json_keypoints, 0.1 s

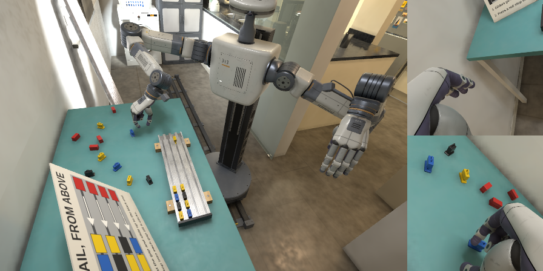R 488 -247 75, 0 0 -100, 87 -49 0, 14, tips 15 26 124, 15 68 126, 7 43 74, -10 40 66, -21 39 60. L 407 463 240, 0 0 -100, -100 0 0, 96, tips 15 12 123, 21 -106 124, 4 -106 125, -13 -107 122, -28 -104 102. Base. Camera 973 347 663, -66 -37 -66, -54 84 7
{"right": {"points": [488.7, -247.2, 194.9, 473.3, -238.8, 75.0, 503.3, -255.5, 74.9], "thumb": [14.9, 26.3, 124.3], "index": [14.9, 68.0, 125.7], "middle": [6.6, 43.2, 73.8], "ring": [-9.8, 40.2, 65.8], "little": [-21.1, 38.6, 59.6]}, "left": {"points": [406.9, 463.2, 360.4, 349.0, 463.0, 240.4, 465.0, 463.1, 240.5], "thumb": [15.0, 12.0, 123.1], "index": [21.1, -105.7, 124.2], "middle": [4.0, -106.2, 125.3], "ring": [-12.5, -106.9, 121.5], "little": [-28.1, -104.4, 102.2]}, "base": [0.0, 0.0, 0.000]}

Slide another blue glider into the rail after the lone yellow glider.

{"right": {"points": [502.0, -298.7, 194.9, 486.0, -291.3, 75.0, 517.3, -306.0, 74.9], "thumb": [14.8, 26.4, 124.3], "index": [14.8, 67.6, 125.7], "middle": [6.5, 43.3, 74.1], "ring": [-9.9, 40.1, 65.5], "little": [-21.5, 38.7, 58.9]}, "left": {"points": [406.8, 462.9, 360.4, 348.8, 463.0, 240.4, 464.8, 463.1, 240.4]}, "base": [0.1, 0.1, 0.000]}
